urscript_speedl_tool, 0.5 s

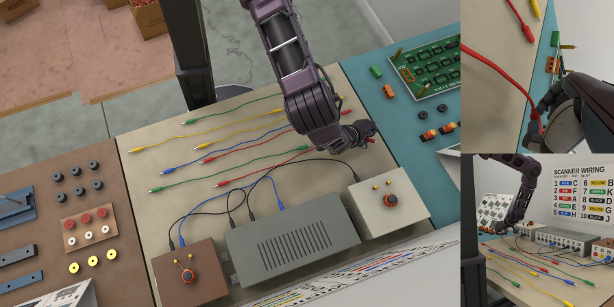R 378 925 389, 66 72 -22, 32 0 95, 3, tips 15 27 90, 15 48 91, 5 37 56, -8 35 51, -18 34 46. Base. Camera 965, -5 93 36, 100 5 0

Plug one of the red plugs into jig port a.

speedl(in_tool([-0.014, -0.024, 0.015, 0.40, 0.00, 0.41]), a=5)
rq_move(255)
set_thumb([0.000, 0.000, 0.000])
set_index([0.000, 0.000, 0.000])
set_middle([0.000, 0.000, 0.000])
set_ring([0.000, 0.000, 0.000])
set_little([0.000, 0.000, 0.000])
set_base([0.000, 0.000, 0.000])
